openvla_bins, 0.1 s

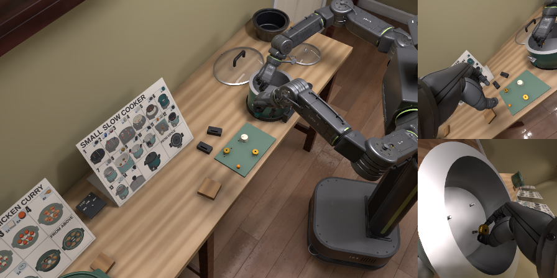R 233 -221 1803, -24 51 83, -37 74 -56, 12, tips 13 22 105, 13 56 105, 6 38 52, -8 36 47, -18 35 42. L 189 -92 1420, 1 60 80, 76 52 -39, 20, tips 13 -17 104, 13 -62 105, 6 -37 62, -9 -34 55, -19 -34 49. Base. Camera 1399, 0 -60 -80

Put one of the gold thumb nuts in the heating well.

128 129 129 128 128 128 0 128 128 128 128 128 128 128 128 128 128 128 128 128 128 128 128 128 128 128 128 128 62 128 128 128 128 128 128 128 128 128 128 128 128 128 128 128 128 128 128
